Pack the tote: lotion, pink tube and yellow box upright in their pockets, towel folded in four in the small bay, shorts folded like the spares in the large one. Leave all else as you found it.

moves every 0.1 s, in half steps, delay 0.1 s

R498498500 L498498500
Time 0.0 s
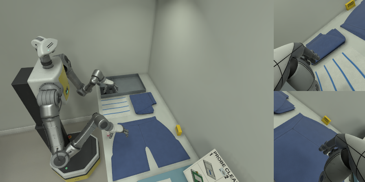C540 R479741409500600500597500526104t509490633i525612635m507613635r489613631e392733359 L449731523500600500403500474104t509510633i525388635m506387635r489387631e373746540

R493500493 L498500492500502500500t501496501i500504501m500504500r500504500
R484502483500502500500 L499502476500506500500t501493501i500507501m500507500r500507500
R473504469500504500500 L497504458500510500500t501491500i500509500m500510500r500510500
R465506458500504500500 L496506442500512498500t502490500i500509500m500510500r500510500
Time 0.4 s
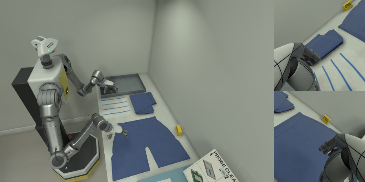C540 R477742405499600500597501524104t509490633i525612635m507613635r489613631e387733357 L449732518499600500402499478091t510503634i525396636m506395635r489394631e373746537

R461508447500504500500 L498508429500514498500t502490500i500510500m500511500r500510500
R455508438500506500500 L497510417500518500500t502490500i500510500m500511500r500510500
R451510432500508500500 L498510411498520500500t500499500i500499500m500501500r500505500
R449514431498508500500 L497508407498520500500t500489500i500504500m500502500r500505500e511498465
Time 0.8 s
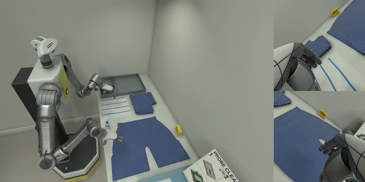C540 R469744394499600501598500521104t509490633i525612635m507613635r489613631e376731353 L449734503500600501401500488069t512492634i525407636m506407635r489406631e374746532

R449514431498506500500 L496508403498520500500t500499500i500501500m500502500r500501500e519494474
R449514431500506500500 L498508402498520500500t500497500m500505500r500503500e531488492
R449512429500508500500 L497510405498520500500i500503500e534486497
R447514429498508500500 L498510409498520498500e539484502
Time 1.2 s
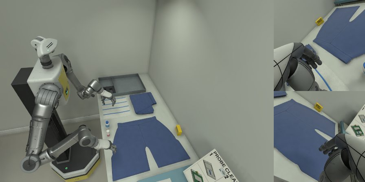C540 R458747379499600501599500516104t509490633i525612635m507613635r489613631e357726349 L449736482499600501400499503064t512488634i525407636m506409635r489409631e378745527

R447514429498506500500 L496514411498522498500e539484500
R447514429500508500500 L496518413498526500500t501489499i500504499m500504499e542482508
R449514431500508500500 L496528423498522500500t500499500i500500499m500501500e529486500
R454512434498506498500 L497542437498512500500t500502500i500499500m500499500e512494498
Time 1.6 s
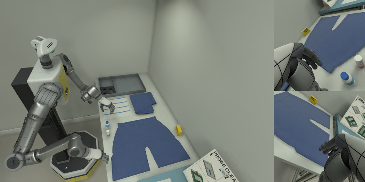C540 R447751363499600501599500511104t509490633i525612635m507613635r489613631e340719348 L448739462500600501402500520055t513483634i525412635m506412635r489410631e387741527

R458508443498506500500 L497550456496506501500e509496513
R464506456 L498554478e505498524
R473504469500504500500 L499548494t500501500e494504522
R481502475 L498536502
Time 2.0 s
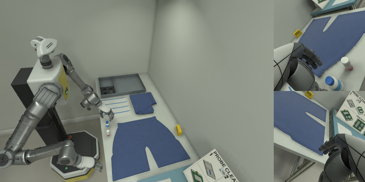C540 R439753351500600501600500507104t509490633i525612635m507613635r489613631e327712348 L448752454499600501403499524061t512487634i525410636m506410635r489410631e389740530

R487502484 L498522502
L498508502
R498498498
hold
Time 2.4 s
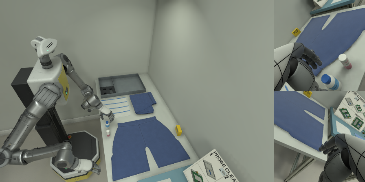C540 R438753349500600501600500506104t509490633i525612635m507613635r489613631e325711348 L448755454499600500403499524061t512487634i525410636m506410635r489410631e387741531

hold
hold
R496498503
R495496503 L496496503
hold
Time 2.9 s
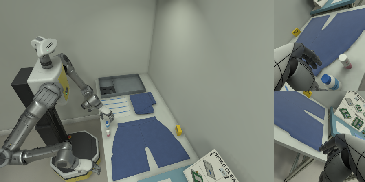C540 R438753349500600501600500506104t509490633i525612635m507613635r489613631e325711348 L448754454499600500403499524061t512487634i525410636m506410635r489410631e387741531

hold
R498498502
hold
L496502501t500498500i500502500m500502500r500502500
L496512503t501496500i500505500m500505500r500505500
L496522503
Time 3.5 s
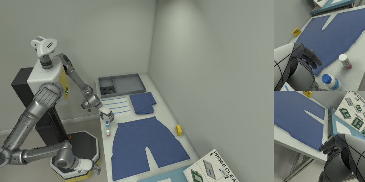C540 R437753349500600501600500506104t509490633i525612635m507613635r489613631e325711348 L448755454499600500403499524059t512487634i525411636m506411635r489411631e387741532

L496532503t500495500m500501500
L496540503t501486498i500507499m500503499
L498544502t500499500i500502500m500501500
L498542500t499504500i500499500
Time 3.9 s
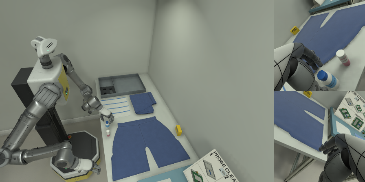C540 R437753349500600500600500506104t509490633i525612635m507613635r489613631e325711348 L448762454499600500403499524043t514476633i525418635m506416635r489415631e383743533

L498532500
L498522502
L498510502
hold
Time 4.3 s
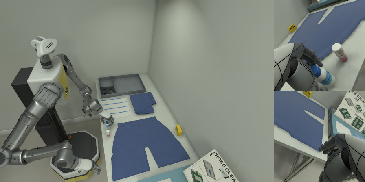C540 R437753349500600500600500506104t509490633i525612635m507613635r489613631e325711348 L448769454499600500403499524051t513483634i525416635m506415635r489415631e382743534

hold
Lt500498500i500502500m500502500r500502500
Lt501495500i500506500m500505500r500506500
Lt501491500i500509500m500508500r500509500
Lt502490500i500510500m500510500r500510500
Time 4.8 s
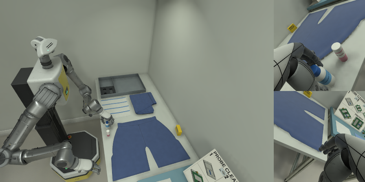C540 R437753349500600500600500506104t509490633i525612635m507613635r489613631e325711348 L448769454499600500403499524044t514480634i525420635m506419635r489419631e381744534

Lt500497500i500505500m500505500r500505500
Lt500498500i500504500m500504500r500504500
Lm501500500r500504500
Lt500493499i500505499m500501500r500505500
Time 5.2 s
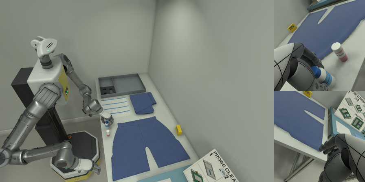C540 R437753349500600500600500506104t509490633i525612635m507613635r489613631e325711348 L448769454499600500403499524032t514474634i525426636m506427635r489427631e381744534

Lt501487497i499507498m500502499
Lt501487497i499508498
Lt501486497i499510498m500505499r500501500
Lt501487497r500502500
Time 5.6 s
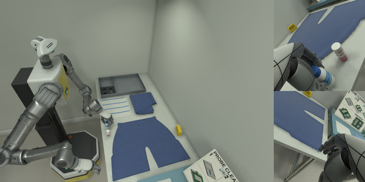C540 R437753349500600500600500506104t509490633i525612635m507613635r489613631e325711348 L448769454499600500403499524029t515472634i525427636m507427635r489431631e381744534

Lt501487497m500504499
Lt501488497
Lt500489497i499509497m500503499
L496496501t500494499i499506499m500501500
L498484500t500494499e510494500
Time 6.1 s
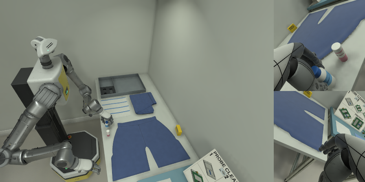C540 R437753349500600500600500506104t509490633i525612635m507613635r489613631e325711348 L448769454499600500403499523029t515473634i525428636m507428635r489433631e381744534

L498470502t500493499i499506499
L499460504t500492498i499506498
L499452506
L497446515
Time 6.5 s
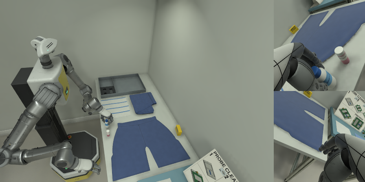C540 R437753349500600500600500506104t509490633i525612635m507613635r489613631e325711349 L448763455499600500403499524029t515473634i525428636m507428635r489433631e383743534

L493444528t500491498i499507498m500502499
L493450546502498500500t501488498i499508498m500503499
L492462563502496500500t501487497i499509498e502496538
L490476580500496500500t501486497i499510498m500504499r500501500
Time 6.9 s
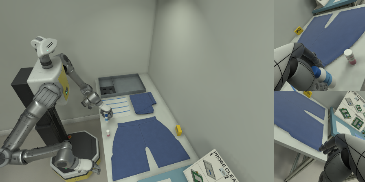C540 R437753349500600501600500506104t509490633i525612635m507613635r489613631e325711349 L447752462500600500403500523029t515473634i525428636m507428635r489433631e385742536

L488488592500496500500t501487497
L487496597500496500500t501488498i499509498
L487498595502496500500t500489498i499508498m500503499
L487496595502494502500t500491498i499507498m500502499e466492572
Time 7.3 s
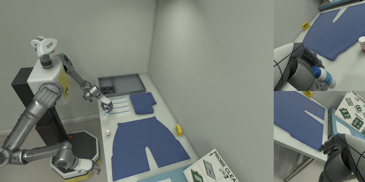C540 R437753349500600501600500506104t509490633i525612635m507613635r489613631e325711349 L445750481500600499402500520028t515473634i525428636m507428635r489434631e379742550

L485494597t500492498i499506498
L485492597500496500500t500494499i499505499m500501500
L485494595500496500500t500494499
L484496593500494500500t500492499i499506499
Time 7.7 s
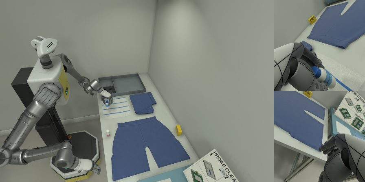C540 R437753349500600501600500506104t509490633i525612635m507613635r489613631e325711349 L443749502500600500401500517029t515473634i525428636m507428635r489434631e370739565

L484498593t500493498
L480498594502496500500t500494498i499505498e443470571
L477498595502496500500t500495499i499505499e439464572
L472498593500494500500t500495499e430460565
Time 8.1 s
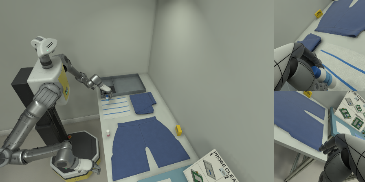C540 R437753349500600501600500506104t509490633i525612635m507613635r489613631e325711348 L439749522500600500401500514029t515473634i525428636m507428636r489434631e359734580

L468498592t501490498i499507498m500502499e425458560
L466498593502496500500t501488498m500503499e422452557
L468500592502496500500t501489498e421448553
L467500588500496500500t501489498i500508498e422444549
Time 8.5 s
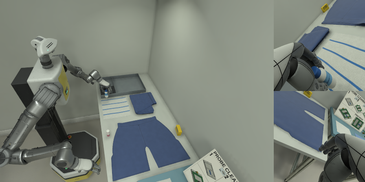C540 R437753349500600501600500506104t509490633i525612635m507613635r489613631e325711348 L433749542500600500401500510029t515473634i525428635m507428635r489434631e343725594

L467500586500494500500t500490498
L469498586t500490498
L471498586502496500500t500491498i499507498
L472498581502496500500t500491498
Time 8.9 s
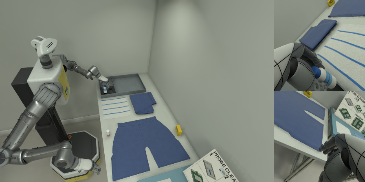C540 R437753349500600500600500506104t509490633i525612635m507613635r489613631e325711348 L426749563500600500400500507029t515473634i526428635m507428635r489434631e323709605

L473500575500496500500t500492499i499506499
L476504570500496500500t500492499
L478508564500496500500t501491498
L482514553t501492498m500502499
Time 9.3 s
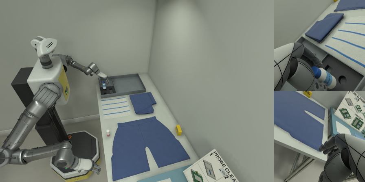C540 R437753349500600500600500506104t509490633i525612635m507613635r489613631e325711348 L422749575500600500400500505029t515473634i526428636m507428635r489434631e315700608

L498498500500500500500t500493499i499505499
Lt500493499
Lt501493499
hold
